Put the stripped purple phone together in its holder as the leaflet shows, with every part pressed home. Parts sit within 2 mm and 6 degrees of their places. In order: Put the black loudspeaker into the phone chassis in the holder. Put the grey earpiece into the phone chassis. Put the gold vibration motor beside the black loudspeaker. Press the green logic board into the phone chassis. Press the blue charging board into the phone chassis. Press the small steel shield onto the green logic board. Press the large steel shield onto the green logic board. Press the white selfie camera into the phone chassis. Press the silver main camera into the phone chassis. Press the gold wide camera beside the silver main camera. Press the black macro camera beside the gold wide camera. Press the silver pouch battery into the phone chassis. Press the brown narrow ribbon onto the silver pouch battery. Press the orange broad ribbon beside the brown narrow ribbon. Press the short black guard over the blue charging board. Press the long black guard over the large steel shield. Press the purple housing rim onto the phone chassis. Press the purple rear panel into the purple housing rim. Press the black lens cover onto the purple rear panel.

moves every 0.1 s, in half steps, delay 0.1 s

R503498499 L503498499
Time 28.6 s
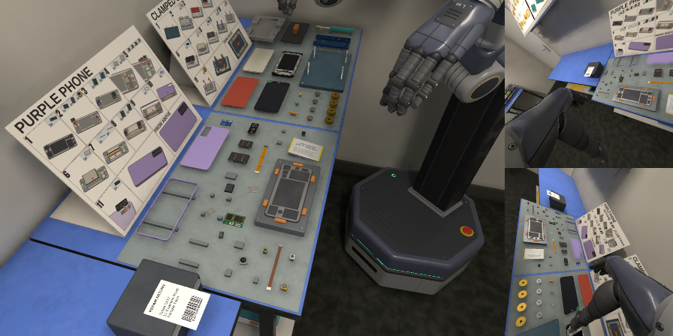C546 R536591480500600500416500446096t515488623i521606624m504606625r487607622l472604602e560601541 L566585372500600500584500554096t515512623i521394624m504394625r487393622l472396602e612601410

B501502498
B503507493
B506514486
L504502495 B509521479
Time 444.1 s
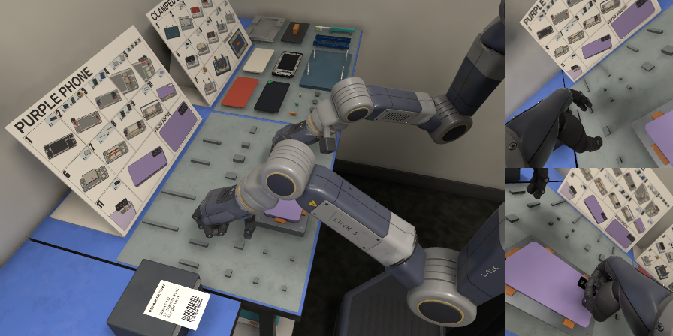C546 R520656398499600500404499529000t518540606i519550607m507544566r490541559l479540554e613636418 L488647351501600500595499470062t515491625i523414625m506414626r490460566l478461560e573635313

R503508499
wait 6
R503502499 L501496496500502500500
R502494501 L500494494500504500500
R502488501 L501490492500506500500
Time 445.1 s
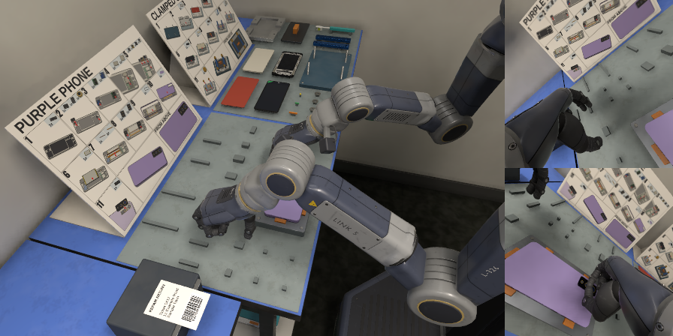C546 R520656398499600500404499529000t518540606i519550607m507544566r490542559l479540554e613636418 L488647350501600499595499469062t515491625i523414625m506414626r490460566l478461560e573635313

R502480501t500503499 L502488488500508500500
R503472503 L502488488500508500500
R504466508499498497500 L502488488502508501500t500504500i500497500m500497500
R501462515499496497500 L503488486502508501500
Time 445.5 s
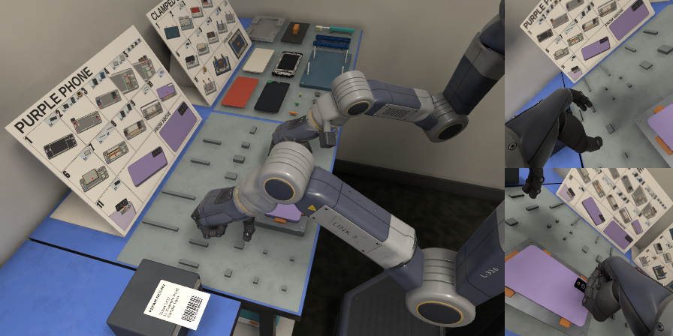C546 R520652399500600500404500529000t517540606i519551607m507544566r490542559l479540554e611635419 L488645348501600499593499464062t515491625i523415625m506414626r490460566l478461560e572634313

R500462523500496500500 L503488486500510500500t500505500i500496500m500496500
R503466533500494500500t501500499i500501499m500500502r500500501l500500501 L502486488500510500500t500505500i500495500m500495500
R504468542500492500500t500499500i499504500m500501504r500500503l500500503 L503484486500510500500
R502470552500490500500t500489500i498514500m500500504r500499504l500499503 L505486487500510500500t500506500i500494500m500494500
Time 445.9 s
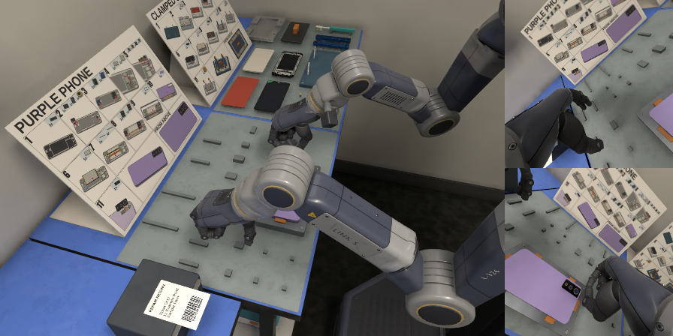C546 R520644404501600500403501525000t517540606i519551607m507544567r490541559l478540554e607634422 L488642345501600500590500457071t515496625i523410626m506410626r490460566l478461560e571634312

R502474558500488500500t500493501i499506501 L503488486500510500500
R502480563500486500500t500491501i499511500m500500502r500500502l500500502 L501488485500508500500t500506500i500494500m500494500
R503484561500486500500t500496500i499505500m500500502r500500502l500500502 L502486488500508500500t500505500m500495500
R504486559500486500500t499489500i498513500r500500502 L502486488500510500500t500506500i500494500m500493500
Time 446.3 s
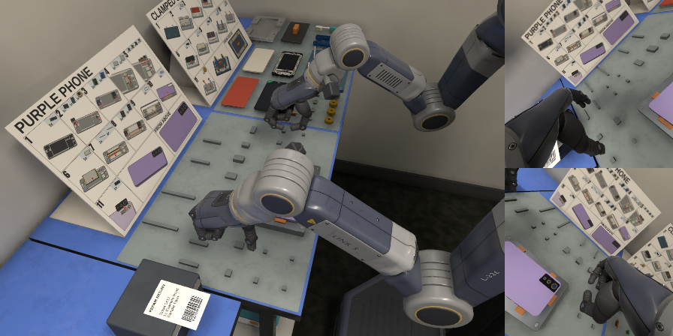C546 R520638417501600500401501516006t517531607i518561608m507544571r490541563l478540557e607633426 L488640343501600500587500451084t515503625i524403626m506404626r490460566l478461560e569634312

R503488555500488500500t499495500i499503500m499500503r500500502e500490528 L502488488500510500500
R503490550500488500500t499491501i499509500l501500501 L502488488500508500500t500506499i500495499m500494500
R500492547500488500500t500496500i500503500r500500501 L503490491500506500500i500497499
R500494540500490500500t498489504i498512505 L502492490500506500500
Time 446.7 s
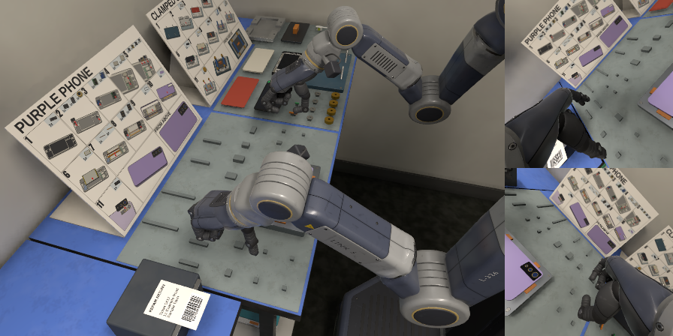C546 R521636429501600500400501506019t517523607i517571608m506544574r490541565l478539559e608631431 L489637340501600500583499445096t515509624i524397625m506396626r490460566l478461560e567633311

R503498533500492500500t498488512i498516517 L501492492500506500500
R503498520500494500500t499481516i499523516 L502496494
Rt500477512i501522508
Rt503480504
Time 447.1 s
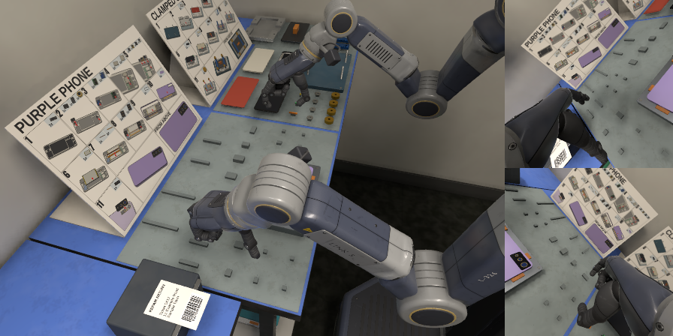C546 R520635436501600500400501499045t515508619i514592624m506544574r490541566l479540559e608630434 L489636339501600500581499442096t515512623i524394624m506394626r490460566l478461560e566633311

Rt500489500i500506499
Rt499496499
hold
hold
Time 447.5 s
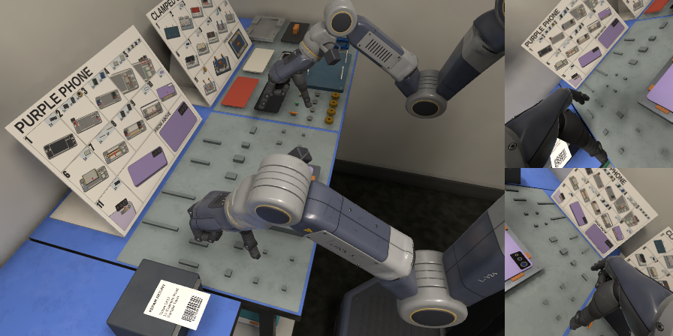C546 R520635436501600500400501499071t516488623i515605624m506544574r490541566l479540559e607629434 L489636339501600500581499442096t515513623i524394624m506394626r490460566l478461560e566633311

hold
hold
hold
hold
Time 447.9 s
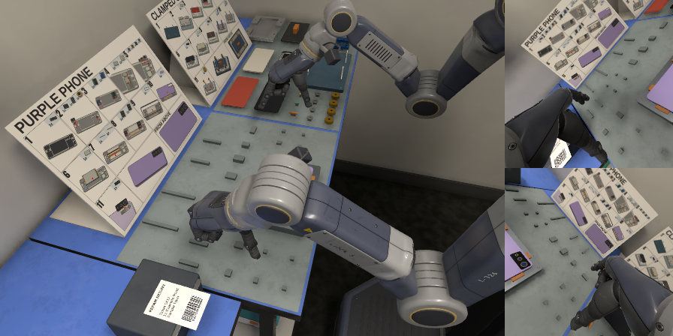C546 R520635436501600500400501499071t515488623i515605624m506544574r490541566l479540559e607629434 L489636339501600500581499442096t515513623i524394624m506394626r490460566l478461560e566633311

hold
hold
hold
hold
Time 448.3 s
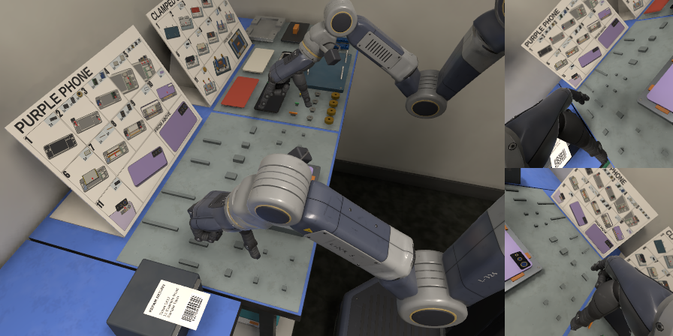C546 R520635436501600500400501499071t515488623i515605624m506544574r490541566l479540559e607629434 L489636339501600500581499442096t515513623i524394624m506394626r490460566l478461560e566633311

done
